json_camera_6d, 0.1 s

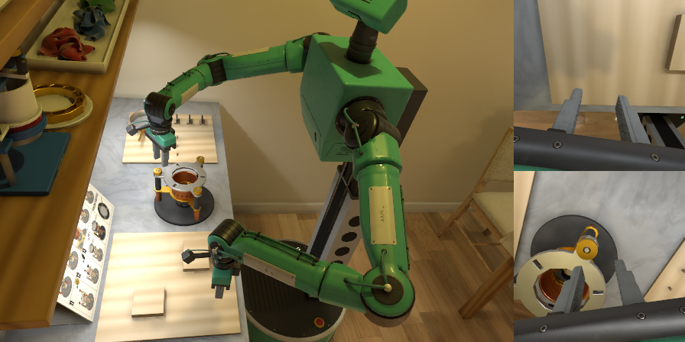R -322 -40 1254, -15 75 65, -68 -56 48, 38. L -101 316 1024, -14 75 65, 1 -65 76, 42. Base. Camera 1015, 14 -75 -65
{"right": {"position": [-0.322, -0.040, 1.254], "rotation": [-0.721, 0.364, -0.589, -0.676, -0.555, 0.484], "gripper": 0.038}, "left": {"position": [-0.101, 0.316, 1.024], "rotation": [-0.990, -0.118, -0.082, 0.015, -0.651, 0.759], "gripper": 0.042}, "base": [0.000, 0.000, 0.000]}

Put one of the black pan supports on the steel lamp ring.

{"right": {"position": [-0.315, -0.067, 1.287], "rotation": [-0.683, 0.394, -0.615, -0.715, -0.531, 0.454], "gripper": 0.038}, "left": {"position": [-0.101, 0.315, 1.025], "rotation": [-0.990, -0.118, -0.082, 0.015, -0.649, 0.760], "gripper": 0.042}, "base": [0.000, 0.000, 0.000]}
